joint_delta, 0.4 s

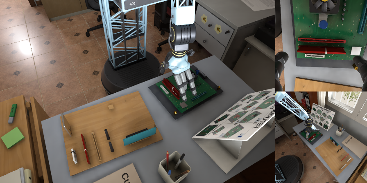R joints 0 41 -9 110 12 29 -22, 674 -80 839, 0 0 -100, 100 8 0, 147, tips 0 -86 176, 30 124 157, 0 84 178, -30 124 157. Torso joints 505. Camera 1146 -508 1552, -55 27 -79, 45 89 -1

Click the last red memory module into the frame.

R501497498496498509500501t500500500i500500500m500500500r500500500
